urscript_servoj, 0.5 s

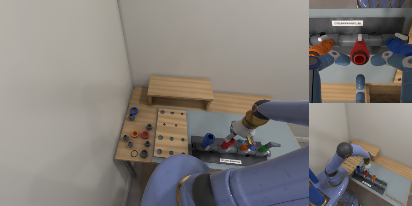R joints 84 26 53 129 -34 39 -66, 334 -213 195, 1 -1 -100, 51 86 0, 41, tips 0 -28 133, 24 14 132, -25 14 133. Torso joints 585. Base. Camera 15 158 843, 61 6 -79, 10 -100 0
servoj([1.4574, 0.4545, 0.9166, 2.2545, -0.5944, 0.6748, -1.1501])
rq_move(182)
set_thumb([0.000, -0.028, 0.133])
set_index([0.024, 0.014, 0.132])
set_middle([-0.025, 0.014, 0.133])
set_torso([0.585])
set_base([0.000, 0.000, 0.0000])

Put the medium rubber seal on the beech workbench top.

servoj([1.4005, 0.4956, 0.8512, 2.2661, -0.6597, 0.6264, -1.0991])
set_index([0.025, 0.015, 0.132])
set_middle([-0.024, 0.015, 0.132])
